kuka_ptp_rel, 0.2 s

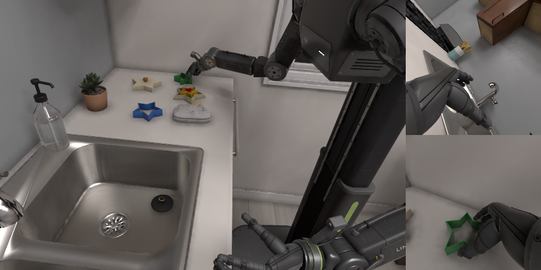R joints 0 21 27 80 -5 -44 83, 459 -581 944, 59 0 -81, 1 -100 0, 46, tips 12 -1 104, 12 79 105, 5 37 62, -8 34 56, -18 33 50. L joints -42 24 18 101 20 34 106, 346 409 1072, 84 -51 17, -52 -86 -3, 81, tips 13 10 103, 18 -89 104, 3 -89 105, -11 -90 102, -24 -88 86. Torso joints 930. Base. Camera 427 674 1472, -4 -82 -58, -100 2 5

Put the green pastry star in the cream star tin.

R: GRIP(32.1)
R: SET_thumb({thumb_x 0.0, thumb_y 10.9, thumb_z 0.0})
R: SET_index({index_x 0.0, index_y -11.2, index_z 0.0})
